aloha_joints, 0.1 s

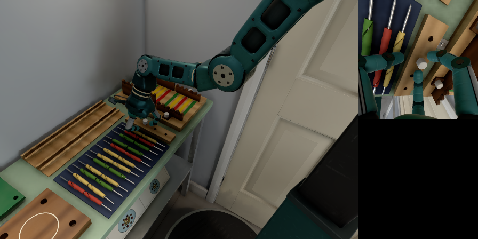R joints -17 14 61 25 -72 81, 449 114 34, 18 -24 -95, 26 -92 28, 43, tips 0 -35 141, 24 14 153, -23 13 152. Torso joints 842. Base. Camera -108 453 653, 54 -50 -67, -60 -79 10
[-0.292, 0.245, 1.071, 0.437, -1.249, 1.412, 0.29, 0.000, -0.035, 0.141, 0.024, 0.014, 0.153, -0.023, 0.013, 0.152, 0.842, 0.000, 0.000, 0.000]

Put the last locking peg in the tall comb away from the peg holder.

[-0.292, 0.244, 1.073, 0.438, -1.250, 1.412, 0.24, 0.000, -0.035, 0.141, 0.016, 0.009, 0.153, -0.016, 0.009, 0.153, 0.842, 0.000, 0.000, 0.000]
